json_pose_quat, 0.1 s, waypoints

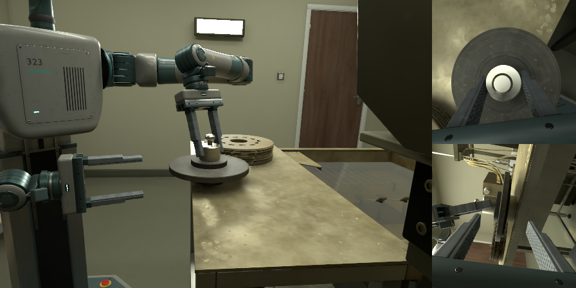R 427 41 37, 47 88 0, 0 0 -100, 81. L 506 221 86, 34 -6 -94, -17 -98 0, 57. Camera 988 -345 272, -62 76 -22, 77 64 2
{"right": {"position": [0.427, 0.041, 0.037], "rotation": [0.685, -0.687, 0.170, -0.172], "gripper": 0.081}, "left": {"position": [0.506, 0.221, 0.086], "rotation": [0.014, 0.981, -0.086, 0.173], "gripper": 0.057}}

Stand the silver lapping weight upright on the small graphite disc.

{"right": {"position": [0.428, 0.040, 0.037], "rotation": [0.686, -0.686, 0.171, -0.170]}, "left": {"rotation": [0.014, 0.981, -0.086, 0.174], "gripper": 0.099}}
